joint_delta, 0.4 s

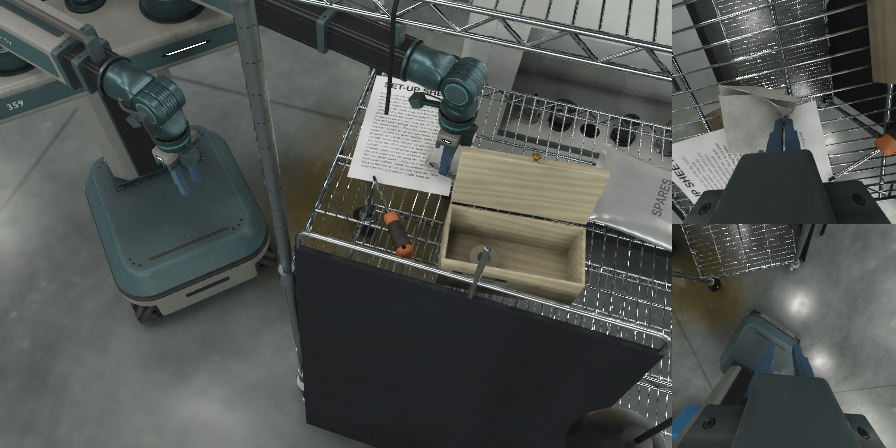R joints -29 19 21 0 -90 0, 432 48 816, -1 0 -100, 50 -87 -1, 24. L joints 32 136 140 0 -90 6, 627 525 815, 0 0 -100, 61 -79 0, 2. Torso joints 565. Camera 1213 4 1812, -48 22 -85, 44 90 -1

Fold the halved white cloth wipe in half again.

L476496496427517526498
